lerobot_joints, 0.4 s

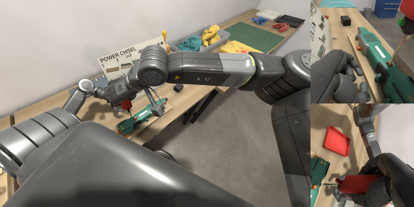R joints 95 -7 -87 105 -90 48 149, 212 247 245, 30 29 -91, -72 69 -2, 34, tips 14 20 124, 21 68 125, 5 70 125, -12 70 122, -27 63 109. L joints -25 39 28 111 98 -86 -19, 241 316 62, -33 -58 -74, -87 49 0, 5, tips 17 -32 107, 18 -61 108, 6 -43 74, -10 -41 66, -21 -39 59. Torso joints 373. Base. Head 26 57. Camera 54 34 592, 48 23 -84, 43 -90 0
{"right_j1.pos": 95.3, "right_j2.pos": -6.9, "right_j3.pos": -87.2, "right_j4.pos": 105.0, "right_j5.pos": -89.6, "right_j6.pos": 48.1, "right_j7.pos": 149.4, "right_grip.pos": 35, "right_thumb_x.pos": 14.3, "right_thumb_y.pos": 20.3, "right_thumb_z.pos": 124.5, "right_index_x.pos": 20.8, "right_index_y.pos": 68.1, "right_index_z.pos": 125.0, "right_middle_x.pos": 4.8, "right_middle_y.pos": 69.6, "right_middle_z.pos": 125.4, "right_ring_x.pos": -11.6, "right_ring_y.pos": 70.2, "right_ring_z.pos": 122.0, "right_little_x.pos": -27.4, "right_little_y.pos": 63.1, "right_little_z.pos": 108.6, "left_j1.pos": -24.7, "left_j2.pos": 39.4, "left_j3.pos": 28.4, "left_j4.pos": 111.0, "left_j5.pos": 97.6, "left_j6.pos": -86.0, "left_j7.pos": -18.7, "left_grip.pos": 5, "left_thumb_x.pos": 17.5, "left_thumb_y.pos": -32.2, "left_thumb_z.pos": 106.9, "left_index_x.pos": 17.8, "left_index_y.pos": -61.5, "left_index_z.pos": 108.1, "left_middle_x.pos": 6.3, "left_middle_y.pos": -43.4, "left_middle_z.pos": 73.9, "left_ring_x.pos": -9.6, "left_ring_y.pos": -40.6, "left_ring_z.pos": 66.3, "left_little_x.pos": -20.9, "left_little_y.pos": -38.8, "left_little_z.pos": 59.3, "t1.pos": 373.4, "forward.pos": 0.0, "left.pos": 0.0, "turn_left.pos": 0.0, "pan.pos": 25.8, "tilt.pos": 57.3}

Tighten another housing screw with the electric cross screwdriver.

{"right_j1.pos": 96.9, "right_j2.pos": -2.7, "right_j3.pos": -87.5, "right_j4.pos": 114.1, "right_j5.pos": -93.0, "right_j6.pos": 48.3, "right_j7.pos": 155.9, "right_grip.pos": 19, "right_thumb_x.pos": 16.4, "right_thumb_y.pos": 60.3, "right_thumb_z.pos": 109.5, "right_index_x.pos": 19.7, "right_index_y.pos": 47.4, "right_index_z.pos": 118.3, "right_middle_x.pos": 4.8, "right_middle_y.pos": 58.0, "right_middle_z.pos": 121.2, "right_ring_x.pos": -11.4, "right_ring_y.pos": 64.2, "right_ring_z.pos": 120.8, "right_little_x.pos": -27.3, "right_little_y.pos": 63.0, "right_little_z.pos": 108.6, "left_j1.pos": -24.7, "left_j2.pos": 39.4, "left_j3.pos": 28.5, "left_j4.pos": 111.1, "left_j5.pos": 97.7, "left_j6.pos": -86.1, "left_j7.pos": -18.7, "left_grip.pos": 6, "left_thumb_x.pos": 17.5, "left_thumb_y.pos": -32.3, "left_thumb_z.pos": 106.9, "left_index_x.pos": 17.7, "left_index_y.pos": -61.3, "left_index_z.pos": 108.1, "left_middle_x.pos": 6.3, "left_middle_y.pos": -43.6, "left_middle_z.pos": 74.1, "left_ring_x.pos": -9.6, "left_ring_y.pos": -40.6, "left_ring_z.pos": 66.4, "left_little_x.pos": -20.9, "left_little_y.pos": -38.6, "left_little_z.pos": 59.4, "t1.pos": 373.6, "forward.pos": 0.1, "left.pos": -0.1, "turn_left.pos": 0.0, "pan.pos": 25.8, "tilt.pos": 57.3}
